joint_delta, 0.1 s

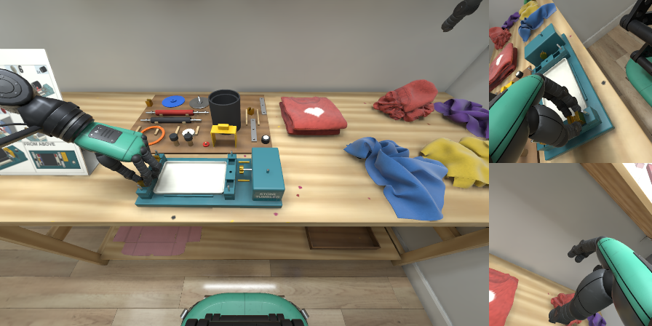R joints 85 61 -24 116 48 -91 38, 571 -326 352, 50 -9 -86, 85 -14 50, 86, tips 15 -4 125, 24 97 126, 6 97 126, -10 40 66, -21 39 59. L joints 91 83 -74 118 123 -72 -59, 417 233 66, -2 -3 -100, -1 100 -3, 11, tips 15 -33 124, 25 -58 126, 6 -59 125, -10 -43 56, -22 -42 51. Torso joints 143. Base. Head 0 34. Camera 200 0 374, 65 0 -76, 0 -100 0

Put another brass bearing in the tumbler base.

R500500500500500499500501t500500500m500500500r500500500l501500499 L500497499503489499506489t501493498i499505498m500502499r500501500l501500501 B500500500
